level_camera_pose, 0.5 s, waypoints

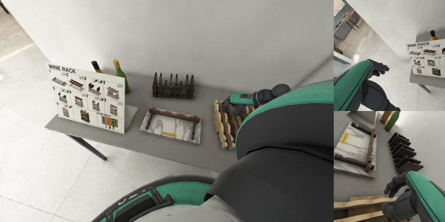R 330 484 365, -4 100 1, -79 -4 61, 19, tips 15 29 124, 24 64 125, 7 64 125, -10 41 66, -21 39 59. L -525 86 172, 0 100 0, 45 0 -89, 96, tips 15 12 123, 21 -106 124, 4 -106 125, -13 -107 122, -28 -104 102. Base. Head -27 50. Camera 603, 2 80 60, 100 -3 0
R582621341496600501421496561019t500500500i500500500m500500500r500500500l500500500 L369522293500600500545500411096t500500500i500500500m500500500r500500500l500500500 B500500500 E500500

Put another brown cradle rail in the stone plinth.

R616632337495600501400495508019r500500499 E501500
